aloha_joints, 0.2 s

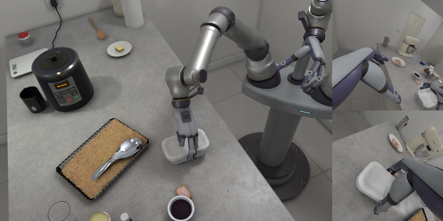R joints 1 34 73 3 41 -58, 637 -294 67, 15 -15 -98, 70 72 0, 106, tips 17 -13 135, 28 115 137, 5 115 138, -11 31 88. L joints -64 9 112 102 -70 -21, 375 -18 266, 68 -47 -57, -62 -78 -9, 106, tips 17 12 136, 28 -115 137, 5 -116 138, -18 -116 134. Camera 1157 -7 930, -55 -37 -75, -46 88 -10
[-1.126, 0.161, 1.954, 1.776, -1.222, -0.371, 1.00, 0.017, 0.012, 0.136, 0.028, -0.115, 0.137, 0.005, -0.116, 0.138, -0.018, -0.116, 0.134, 0.009, 0.587, 1.273, 0.050, 0.716, -1.009, 1.00, 0.017, -0.013, 0.135, 0.028, 0.115, 0.137, 0.005, 0.115, 0.138, -0.011, 0.031, 0.088]

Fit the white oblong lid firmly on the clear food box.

[-1.125, 0.162, 1.954, 1.776, -1.222, -0.371, 1.00, 0.017, 0.012, 0.136, 0.028, -0.115, 0.137, 0.005, -0.116, 0.138, -0.018, -0.116, 0.134, -0.003, 0.575, 1.227, 0.037, 0.773, -0.988, 1.00, 0.017, -0.013, 0.135, 0.028, 0.115, 0.137, 0.005, 0.116, 0.138, -0.011, 0.030, 0.087]
